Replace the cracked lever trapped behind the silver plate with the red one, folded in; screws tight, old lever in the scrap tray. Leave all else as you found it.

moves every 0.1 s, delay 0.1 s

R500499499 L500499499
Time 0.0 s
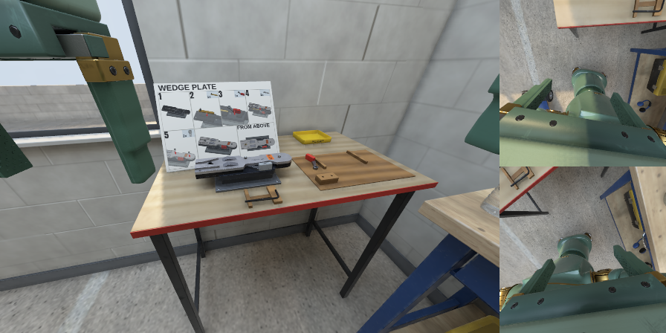C530 R547507272500600499600500493110e604487247 L459517281499600500600501494110e394493272 E504531

R500498499 L500498499
R500493498e499492495 L500493498e500492495
R500487497501500500500e499485491 L500487497501500500500e499485492
R499481496e498479489 L500481496e499480490
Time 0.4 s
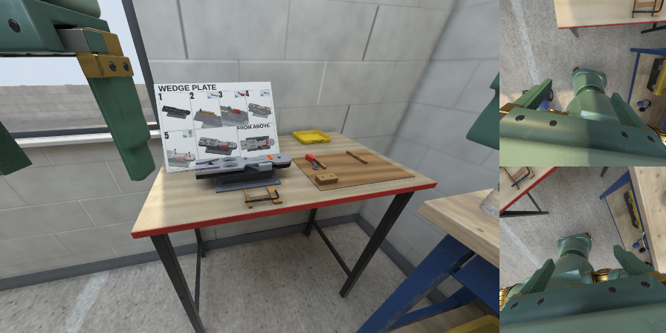C530 R547506273500600500600500493110e604486246 L459516282499600500600501494110e394492271 E504531

R500478497e497476488 L500478497e500477488
R500474499e495473487 L500474499e502474487
R500474499e495474488 L500475500e502474488
R500477499e496476490 L500477499e501476490
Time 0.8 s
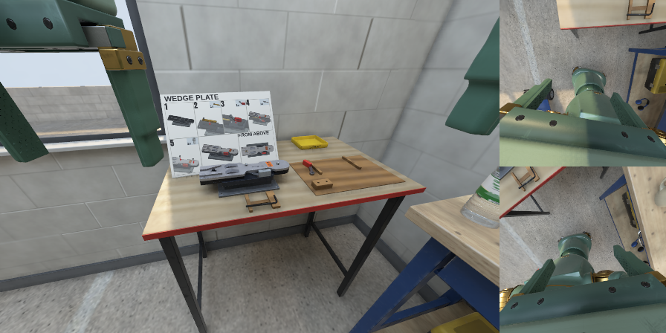C530 R547505277500600500600500493110e602484246 L459515286499600500600501494110e396490271 E504531

R500478499e495471484 L499478499e501477490
R500478500e494469481 L499478500e501476490
R499478499e495470482 L500478499e501476491
R499477498501500500500e495471483 L500477499e502475491
